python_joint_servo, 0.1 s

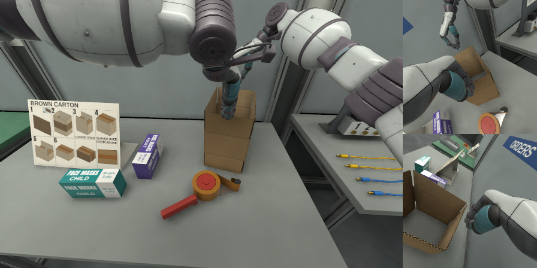R joints 123 25 -71 44 107 -84 -54, 957 -173 324, 0 0 -100, 27 96 0, 0, tips 21 56 152, 31 66 155, 5 61 153. L joints 146 29 -100 117 75 -68 79, 658 -85 324, -2 -7 -100, -96 27 0, 0, tips 21 -51 152, 30 -64 155, 6 -61 153. Torso joints 386. Base. Head 0 38. Camera 237 0 569, 79 0 -61, 0 -100 0
right.servo_j([2.150, 0.439, -1.238, 0.763, 1.875, -1.468, -0.949])
right.gripper.move(0.000)
right.move_thumb(0.021, 0.056, 0.152)
right.move_index(0.031, 0.066, 0.155)
right.move_middle(0.005, 0.061, 0.153)
left.servo_j([2.549, 0.514, -1.748, 2.036, 1.314, -1.190, 1.382])
left.gripper.move(0.000)
left.move_thumb(0.021, -0.051, 0.152)
left.move_index(0.030, -0.064, 0.155)
left.move_middle(0.006, -0.061, 0.153)
torso.move(0.386)
base.move(0.000, 0.000, 0.000)
head.move(-0.002, 0.663)

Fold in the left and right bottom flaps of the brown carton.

right.servo_j([2.123, 0.452, -1.235, 0.791, 1.869, -1.447, -0.949])
right.move_thumb(0.024, 0.075, 0.143)
right.move_index(0.029, 0.050, 0.148)
right.move_middle(0.006, 0.057, 0.151)
left.servo_j([2.527, 0.515, -1.765, 2.050, 1.275, -1.178, 1.404])
left.move_thumb(0.025, -0.077, 0.141)
left.move_index(0.029, -0.045, 0.146)
left.move_middle(0.007, -0.055, 0.149)
head.move(0.000, 0.663)
